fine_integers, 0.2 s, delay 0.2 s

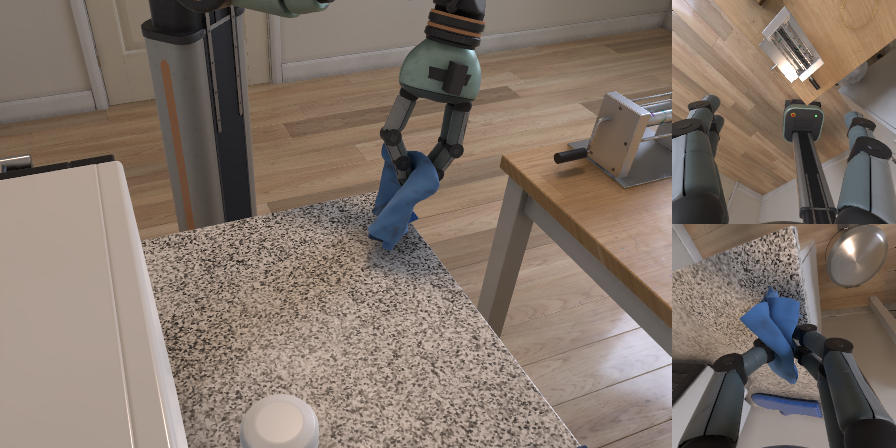R 433 -353 87, -7 -32 -94, 82 52 -24, 0, tips 0 -8 147, 12 6 148, -12 6 149. L 657 238 291, 0 0 -100, 0 -100 0, 126, tips 0 75 145, 12 -74 147, -12 -74 147. Camera 580 -924 474, -31 72 -63, 91 41 2
43282,-35271,8668,14062,26644,-4982,0,0,-828,14683,1151,625,14753,-1151,592,14877,65671,23760,29101,-31410,-2,52,12610,0,7515,14544,1152,-7410,14652,-1152,-7410,14652

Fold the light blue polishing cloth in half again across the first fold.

42841,-38180,11739,16677,24337,-2570,39,0,696,14000,1151,-475,14224,-1151,-839,14190,65652,23722,29129,-31404,-2,18,12610,0,7516,14543,1152,-7410,14652,-1152,-7410,14652
